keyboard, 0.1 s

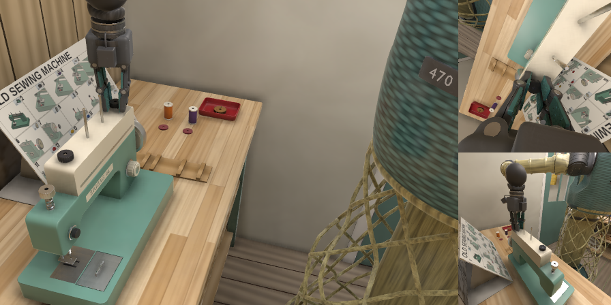R -208 424 764, 0 100 0, -100 0 -6, 22. Base. Camera 694, 5 58 81, 100 -9 0

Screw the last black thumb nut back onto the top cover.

> e3 x9
